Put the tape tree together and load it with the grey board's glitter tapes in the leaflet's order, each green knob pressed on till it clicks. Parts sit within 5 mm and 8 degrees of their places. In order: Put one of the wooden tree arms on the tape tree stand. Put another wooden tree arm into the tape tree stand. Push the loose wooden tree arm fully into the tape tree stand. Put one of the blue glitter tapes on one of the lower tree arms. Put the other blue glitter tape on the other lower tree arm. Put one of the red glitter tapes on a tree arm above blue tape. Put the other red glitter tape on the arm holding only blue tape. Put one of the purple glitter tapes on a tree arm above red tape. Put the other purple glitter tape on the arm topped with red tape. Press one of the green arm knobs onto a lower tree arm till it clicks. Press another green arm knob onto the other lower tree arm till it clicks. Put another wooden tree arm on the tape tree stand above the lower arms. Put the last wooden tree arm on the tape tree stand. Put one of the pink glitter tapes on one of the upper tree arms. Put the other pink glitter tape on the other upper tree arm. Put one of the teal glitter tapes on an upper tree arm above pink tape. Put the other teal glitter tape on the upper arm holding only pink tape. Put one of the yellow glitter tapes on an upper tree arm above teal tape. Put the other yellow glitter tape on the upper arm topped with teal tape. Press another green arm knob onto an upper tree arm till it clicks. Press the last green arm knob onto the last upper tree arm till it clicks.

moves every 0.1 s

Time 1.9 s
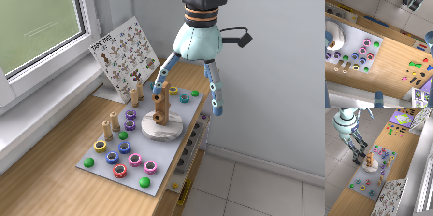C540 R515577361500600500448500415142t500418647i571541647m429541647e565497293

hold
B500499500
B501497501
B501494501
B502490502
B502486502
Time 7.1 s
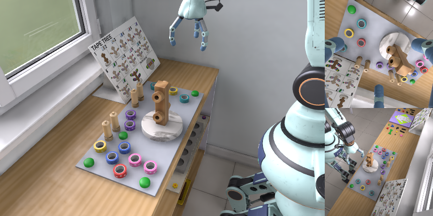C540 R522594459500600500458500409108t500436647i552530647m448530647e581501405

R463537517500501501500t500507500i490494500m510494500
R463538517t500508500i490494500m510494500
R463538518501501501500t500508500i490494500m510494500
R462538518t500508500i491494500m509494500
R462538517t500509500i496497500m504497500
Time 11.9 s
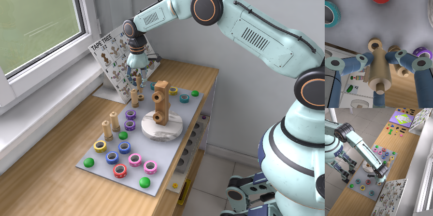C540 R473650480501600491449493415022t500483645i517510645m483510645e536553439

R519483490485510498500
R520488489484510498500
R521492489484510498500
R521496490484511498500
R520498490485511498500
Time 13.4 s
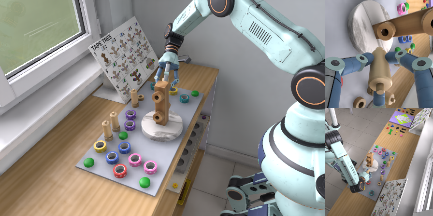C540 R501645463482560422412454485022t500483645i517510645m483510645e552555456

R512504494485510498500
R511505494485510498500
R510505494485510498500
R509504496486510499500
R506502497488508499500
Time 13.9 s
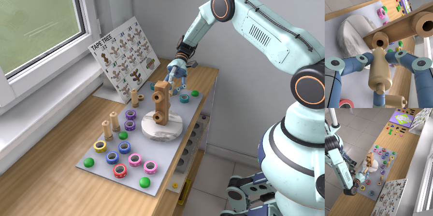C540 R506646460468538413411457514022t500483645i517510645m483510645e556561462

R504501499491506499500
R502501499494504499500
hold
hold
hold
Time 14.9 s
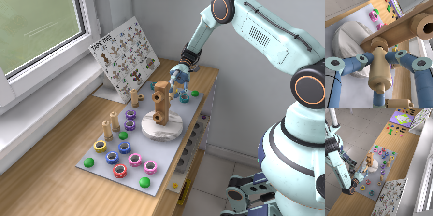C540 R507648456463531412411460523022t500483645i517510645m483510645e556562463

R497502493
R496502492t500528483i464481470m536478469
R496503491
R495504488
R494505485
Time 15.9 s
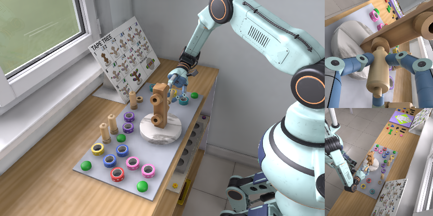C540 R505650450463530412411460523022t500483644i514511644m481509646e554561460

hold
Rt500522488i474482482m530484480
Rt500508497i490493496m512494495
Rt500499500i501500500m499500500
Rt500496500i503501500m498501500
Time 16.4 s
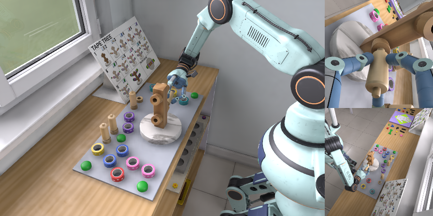C540 R504650449463530412411460523025t500482645i516512644m479510647e553562460

Rt500495500i504502500m497502500
Rt500480501i517508502m487509500
Ri519508502m486510500
Rt500486501i514506502m490507500
Ri506502501m496503500
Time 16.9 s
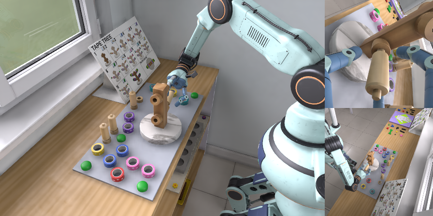C540 R504650448463531412411460523062t500462646i533520646m466519647e553561460

hold
R500500501
R503498507
R506495515
R509492522
R511490526
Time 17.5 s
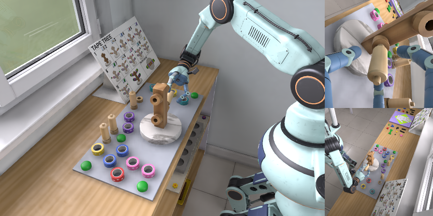C540 R506648454463531412411460523062t500461646i534520647m466519647e555562462

R510488529503499500500
R505486529508498499500
R493481525512497497500
R480477518515496496500
R468478507517496496500
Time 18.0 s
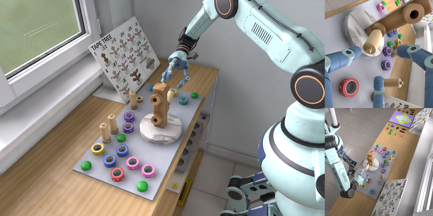C540 R505640468468546417409460513062t500461646i534520647m466519647e558557461

R461481498517496496500
R457485488517496496500
R455489480517496497500
R455494474517496497500
R457497470517496496500
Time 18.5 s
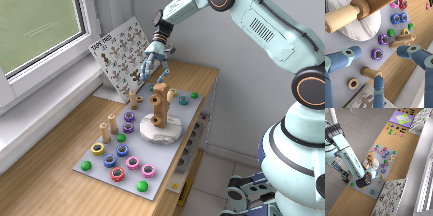C540 R483633462478572434406466493062t500461646i534520647m466519647e547547447

R459500466517496496500
R461503464516496497500
R463505463516496497500
R465507462516496496500
R466508459517496496500
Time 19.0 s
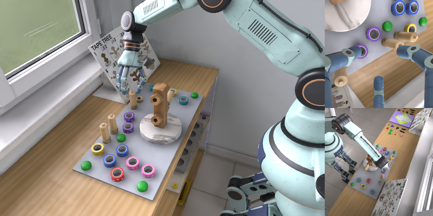C540 R462636443489590457406477477062t500461646i534520647m466519647e536543430

R467509459517496497500
R469510459517496497500
R472511461517496496500
R476511465517496497500
R481509472515496497500
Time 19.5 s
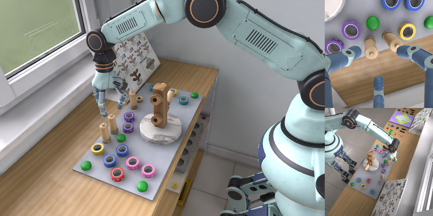C540 R447641423497599487407493464062t500461646i534520647m466519647e526547412

R488506480512497498500
R493504488509498498500
hold
hold
hold
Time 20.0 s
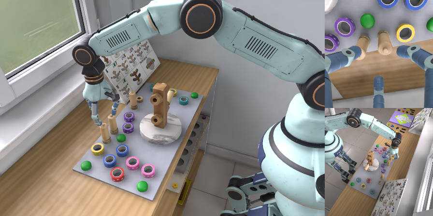C540 R443643417500600500408500461062t500461646i534520647m466519647e523550405

R500500500
R500500498
R499500493
R498499488
R498499491
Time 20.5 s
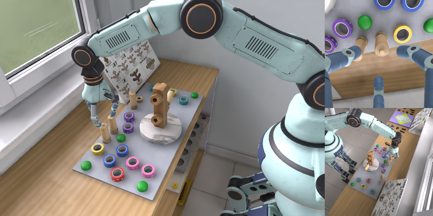C540 R443643414500600500408500461062t500461646i534520647m466519647e523550404

hold
hold
R500500500
R500502500t500504500i495497500m505498500
R500509500
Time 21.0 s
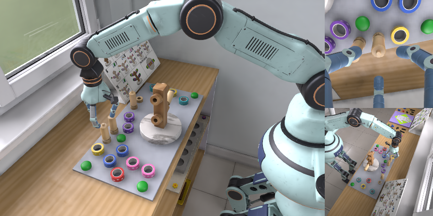C540 R443644413500600500408500461058t500463646i532519647m468519647e523550403

R500518500t500504500m505498500
R500527500t500502500i496497499m504498499
R500533500t500511497i485491495m514491495
R500530500t500504499i494497498m505497498
R500524500t500510498i488493496m512492496
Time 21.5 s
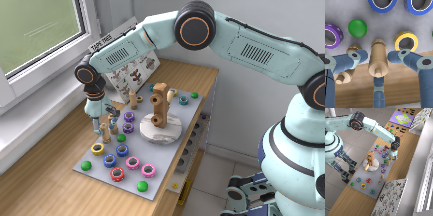C540 R443658413500600500408500461035t500472645i520512644m478513644e520557404

R501516500t500495502i508504503m493504503
R501509500t500495502m493504503
R500504500
hold
hold
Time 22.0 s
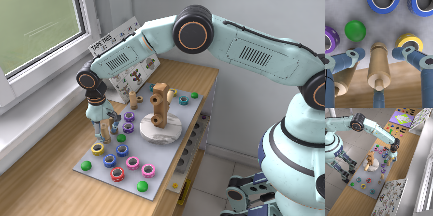C540 R443662413500600500408500461048t500468647i528516647m472516647e519560404

hold
hold
hold
Rt500512500i489494500m510494500
hold
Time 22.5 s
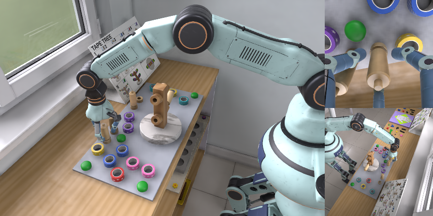C540 R443662413500600500408500461040t500473647i524514647m476514647e519560404

Rt500513500i488494500m511494500
Rt500504499i494497498m506497498
Rt500514493i481489489m518490490
Rt500525486i469482477m531482478
R500496500t500529482i465480472m534480473
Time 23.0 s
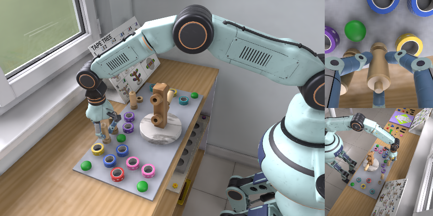C540 R443662413500600500408500461023t500481646i516509646m483510646e519560404

R500490500t500530481i464479470m536479471
R500484500501499499500
R500479500502498498500t500530481m536479470
R502479499505496495500i464478469
R504481497508494491500
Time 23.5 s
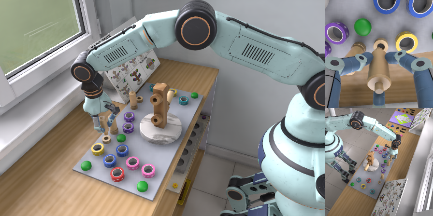C540 R444652413505600505410507457022t500482645i516510646m483510645e520556402

R507484496510492489500
R510486496511491488500
R513487496511491488500
R515489494511491487500
R517491493512490487500
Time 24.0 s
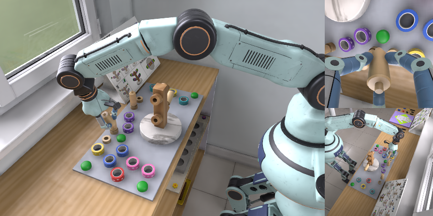C540 R450645411524593527423535447022t500482645i516510646m483510645e518559395

R519494493512490488500
R521495493511491487500
R522497493511491487500
R521499493511491488500
R522499492511491488500
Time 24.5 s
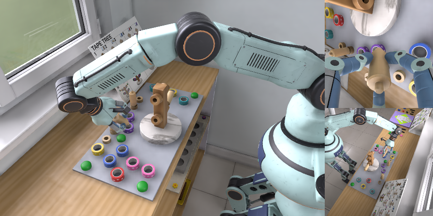C540 R462643409536578551444562445022t500482645i516510646m483510645e518558386

R523501492511491488500
R523502492512491487500
R523503492511491487500
R523505492511491488500
R523506492511491488500
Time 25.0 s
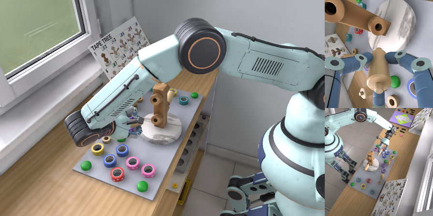C540 R475644405541556572469583453022t500481645i516510646m483510645e518559378

R521507493511491488500
R519507494511491488500
R517506494510492489500
R513505496508493490500
R508503497507495493500
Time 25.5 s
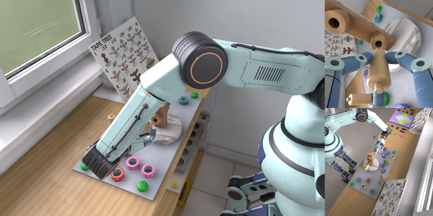C540 R484646403538535586493594466022t500482645i516510646m483510645e518564370

R504503499504497496500i465477470m535478470
R501501499502499498500
hold
R500500500
hold
R502501505499499500500
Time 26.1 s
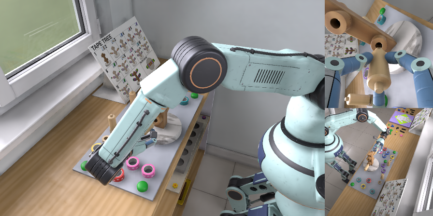C540 R484646402537531587496595468022t500481645i516510646m483510645e517566369

R506503512498499501500
R508504514498499501500
R506503511
R504503509
R503503509
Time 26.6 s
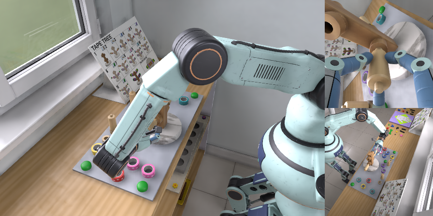C540 R487648408536533587496594466022t500481645i516510646m483510645e518562372

R504503509
R504503509
R504503509
R503502508
R502501505
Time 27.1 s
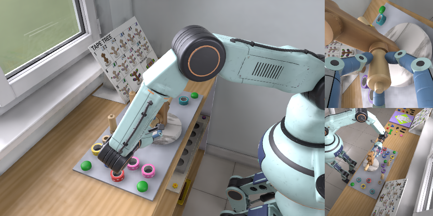C540 R489650413536533587496594466022t500482645i516510646m483510645e518562375

R502501503
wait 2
Rt500516492i480487488m520487488
Rt500501500i499500500m501500500
Rt500498500i502501500m498501500
Rt500496500i503502500m497502500
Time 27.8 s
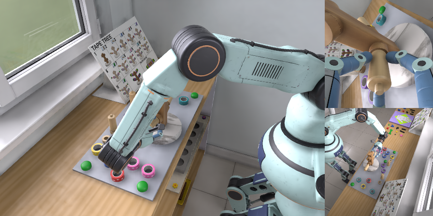C540 R489650413536533587496594466027t500479646i518511646m481511646e518562375

Rt500489500i510505500m492505500
Rt500480500i518510500m483509500
Rt500485500i515508500m485508500
Rt500491500i509505500m491505500
hold
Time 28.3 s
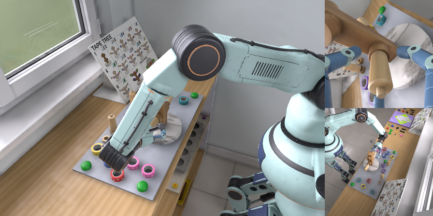C540 R489650414536533587496594466063t500461646i534520646m466520646e518562375

Rt500500501
R498499496t500500501
R495496489
R491493480
R489491474
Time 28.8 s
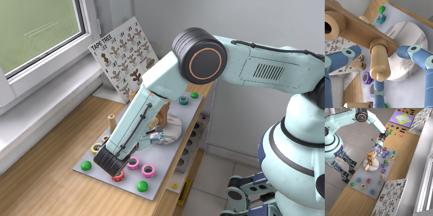C540 R487648407536533587496594466063t500461647i534520646m466520646e518562372

R489490473498502501500
R489489477494505503500
R491488482489508504500
R492486487487511505500
R493483493486512506500
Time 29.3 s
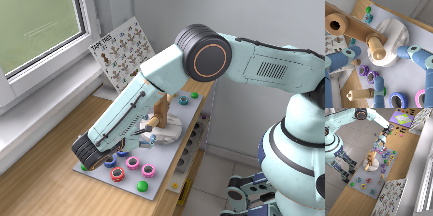C540 R482642397544549575484587453063t500461647i534520646m466520646e519560370

R495481496485512506500
R496479499485511506500
R497478502486511506500
R498478505486512506500
R498477507485512506500
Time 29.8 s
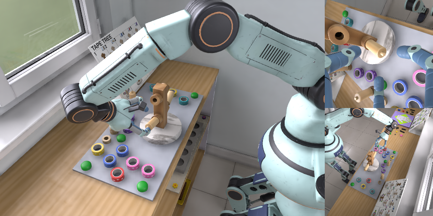C540 R480631396550572549463569437063t500461647i534520646m466520646e523547380

R499477510485512506500
R501477512485512506500
R502479514486511505500
R503479516486511505500
R504480518485512506500
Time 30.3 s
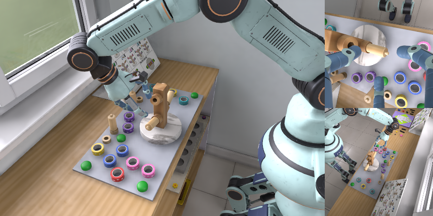C540 R481619403549586517443546432063t500461647i534520646m466520646e530536392

R505481520485512506500
R506483522486512506500
R506486523486512506500
R508488525485511506500
R509490527485511505500
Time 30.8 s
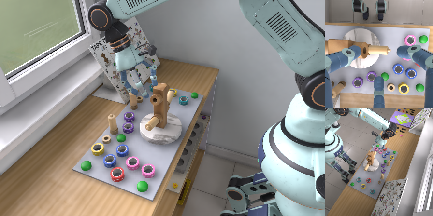C540 R484612414539591482425520437063t500461647i534520646m466520646e539527405

R511493529486512505500
R511497530486512506500
R512501530485512506500
R513504530485511506500
R514508531486511506500
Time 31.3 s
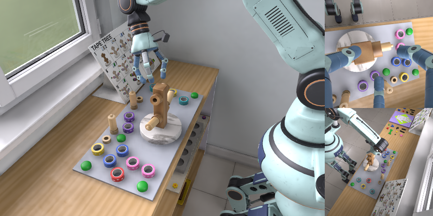C540 R490611429522585451412496453063t500461647i534520646m466520646e546526420

R515511530486511506500
R515514530486511506500
R516517531486512506500
R516521530486512506500
R516524530485512506500
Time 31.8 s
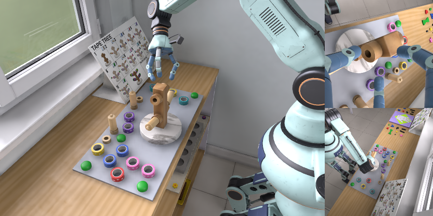C540 R498620445500570428406476477063t500461647i534520646m466520646e550532436

R516527529485511506500
R517530528486511506500
R517532526486512505500
R517534526486512505500
R516533523486511506500
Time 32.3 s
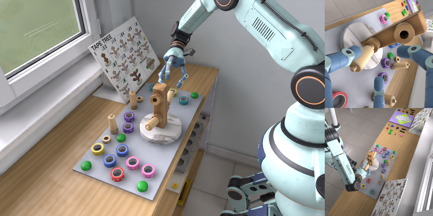C540 R506636459477547415407464505063t500461647i534520646m466520646e554549455

R514532520487510506500
R511526515490509505500
R507517509492507503500
R504510504495505502500
R502505501
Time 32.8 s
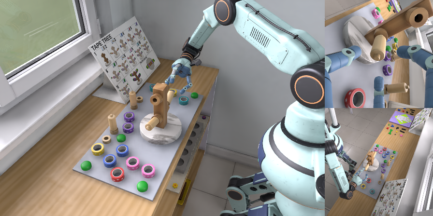C540 R510646465463531412411460523063t500461647i534520646m466520646e559565465

hold
R500500500500500500500
hold
R498501496
R496502489
R494503483
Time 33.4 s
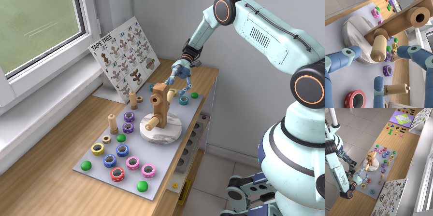C540 R509647463463531412411460523063t500461647i534520646m466520646e558564465

R492504478
R492505477
R492504478
R494502483
R496502489
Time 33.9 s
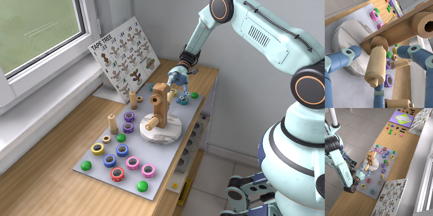C540 R505648452463531412411460523063t500461647i534520646m466520646e554561461

R498501494
hold
R500500500
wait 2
Rt500512500i491494501m509494501
hold
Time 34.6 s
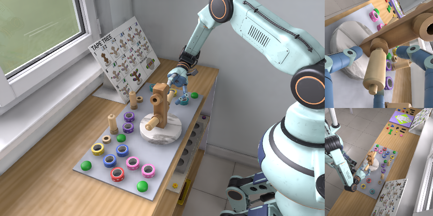C540 R505649450463531412411460523054t500467647i531518647m469518647e554560460

Rt500513499i490494500m510494500
Rt500513500i489494500m511494500
Rt500511500i489494500m511494500
Rt500503499i495497498m505497498
Rt500511493i484491490m517490490
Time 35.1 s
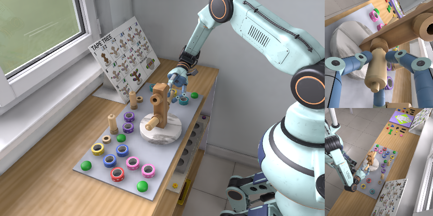C540 R505649450463531412411460523027t500479647i517510646m480512647e554560460

Rt500522486i473485480m529482479
Rt500529481i469482475m533479473
Rt500523487i476487484m526482481
Rt500520489i480489487m523483484
hold
Ri480488487m523482484
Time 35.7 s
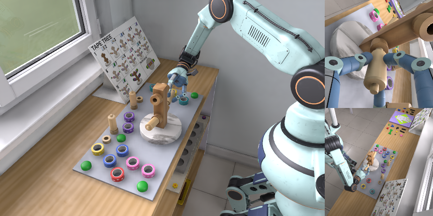C540 R505649450463531412411460523022t500481645i514508643m482512645e554560460

R500499499503500499500
R500497498507501497500
R499496497508501496500
R499498497
R498501496
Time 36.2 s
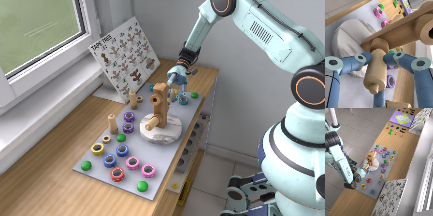C540 R504648449464540416410461520022t500480645i514508643m482512645e554554457

R497502494
R497502493i481488487m522481484
R497502493
R498502494
R498502495
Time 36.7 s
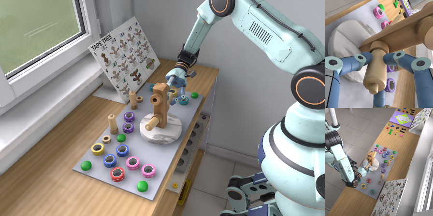C540 R503649446464540416410461520022t500480645i514508643m482511645e552554456

hold
R499501497t500524487i478486485m526479481
Rt500526485i475484481m529477477
Rt500529482i472482477m532476473
hold
Rt500516492i485490490m518486489
Rt500499500i500500501m501500500
Rt500498500i502501500m498501500
Rt500496500i503502500m497502500
Rt500489500i511507501m491505500
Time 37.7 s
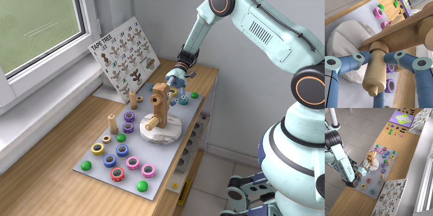C540 R503649445464540416410461520027t500478645i515509643m480513645e552554456

Rt500481501i520511502m484508501
Rt500485501i516509503m487506501
Rt500492501m493503501
hold
hold
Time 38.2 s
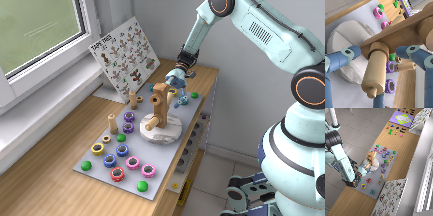C540 R503649445464540416410461520062t500460646i533519646m466519646e552554456

R501499504i501501500
R504496511
R508494519
R511491525
R511488528503499500500
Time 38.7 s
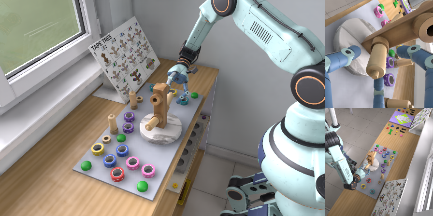C540 R506647452464540416410461520062t500461646i534520646m466519647e555555458

R508485531506497500500
R498479526510495499500
R482474515514494498500
R468472501516493498500
R461476489516493498500
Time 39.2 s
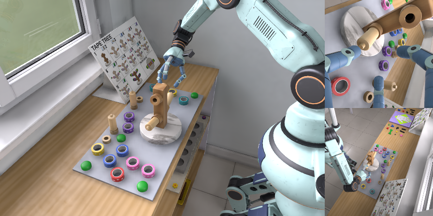C540 R501636462472557423408461504062t500461646i534520646m466519647e555547454

R458482480517493498500
R457487472517493498500
R459494466516493498500
R462500461516493498500
R467506459516493498500
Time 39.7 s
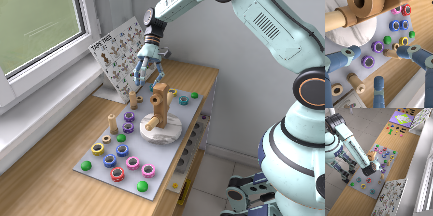C540 R479631447484579441408467480062t500461646i534520646m466519647e545537436

R470510457516493498500
R473515456516493498500
R477518456516493499500
R481522455516493499500
R484524456517493498500
